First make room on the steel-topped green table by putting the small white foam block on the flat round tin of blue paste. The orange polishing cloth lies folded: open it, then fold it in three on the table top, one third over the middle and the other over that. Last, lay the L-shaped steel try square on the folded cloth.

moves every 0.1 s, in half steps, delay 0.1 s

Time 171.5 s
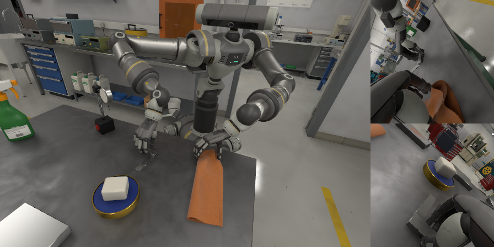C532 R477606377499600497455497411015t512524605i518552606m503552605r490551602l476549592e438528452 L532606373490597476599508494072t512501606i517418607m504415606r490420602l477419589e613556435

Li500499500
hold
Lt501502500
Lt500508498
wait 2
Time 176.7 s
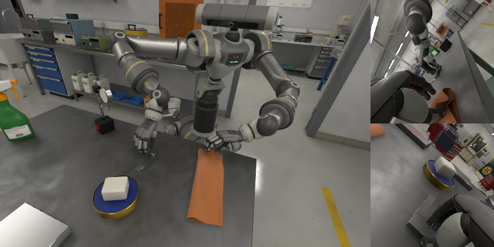C532 R476606377499600497455497411015t512524604i517552606m503552605r490551602l476549592e438528452 L537602376455588485589544494027t517469605i518430606m504431606r489431602l476429592e624565439

Li501507500m499503501r500505500l500506500
Lm500504500r500505500
Li499507499m500505500r501505500l501504500
Li499507499m500505500r501505500l501503500
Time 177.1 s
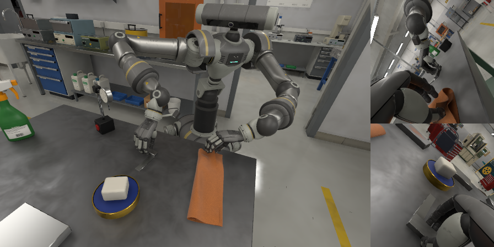C532 R476606377499600497455497411015t512524604i517552606m503552605r490551602l476549592e438528452 L537602376455588485589544494020t517469605i520438606m503435607r489437603l476437592e624565439

Li499507499m500505500r501505500l501503500
Li500507498m500505499r500505499
Li500506498m500505499
Li500506498m500505499
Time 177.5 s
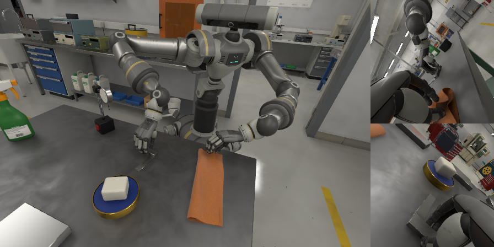C532 R476606377499600497455497411015t512524604i517552606m503552605r490551602l476549592e438528452 L537602376455588485589544494013t517469605i519446605m503441606r490443603l477440592e624565439

Li499506498m500505499r500501500
Lt500495499i499503500m501504500
Li499506498m501506498
Li500506497m501506497
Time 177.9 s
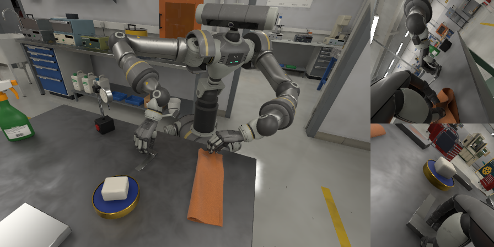C532 R476606377499600497455497411015t512524604i517552606m503552605r490551602l476549592e438528452 L537602376455588485589544494006t517469605i518453603m503447605r489445602l477441592e624565439

Li500506497m500506497
Li500506497m500506497
Li499506497m500505498
Lm500505498
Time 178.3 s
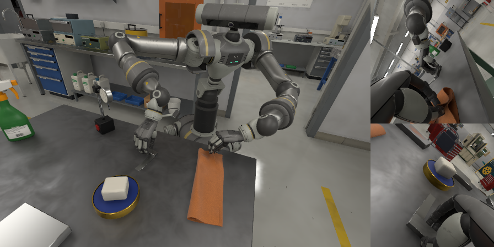C532 R476606377499600497455497411015t512524604i517552606m503552605r490551602l476549592e438528452 L537602376455588485589544494000t517467605i518456602m504454602r489445602l477441592e624565439

Li499506497m500505498
hold
Rt500518494i500491497m500496498r500497498
Li500506497
